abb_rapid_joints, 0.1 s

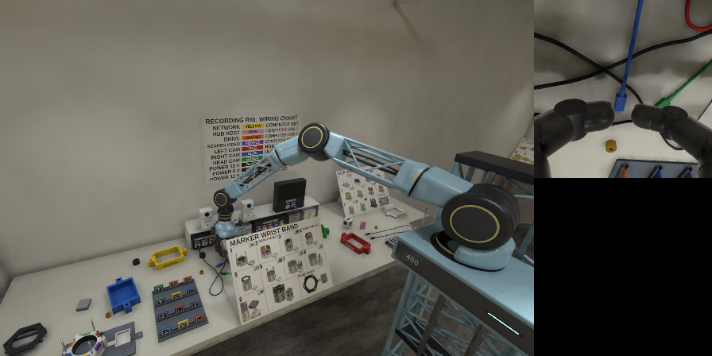R joints 74 78 30 65 -26 50 -152, 523 -660 846, 11 17 -98, -27 95 14, 14, tips 0 -20 158, 30 124 157, 0 18 160, -30 125 157. Torso joints 692. Base. Camera 783 259 1636, -42 -82 -39, -90 43 5
MoveAbsJ [74.3,77.5,30.4,65.0,-26.0,49.5,-151.7], vmax, fine, tool0;
g_MoveTo 14.4;
Set_thumb [0.0,-20.0,158.0];
Set_index [30.3,124.2,156.9];
Set_middle [0.0,17.7,160.1];
Set_ring [-30.3,124.6,157.0];
Set_torso [691.7];
Set_base [0.0,0.0,0.0];

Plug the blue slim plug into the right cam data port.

MoveAbsJ [73.9,79.6,29.8,63.6,-26.2,48.3,-151.6], vmax, fine, tool0;
Set_thumb [0.0,-19.8,158.5];
Set_index [30.3,124.5,156.7];
Set_middle [0.0,18.2,160.4];
Set_ring [-30.3,124.8,156.7];
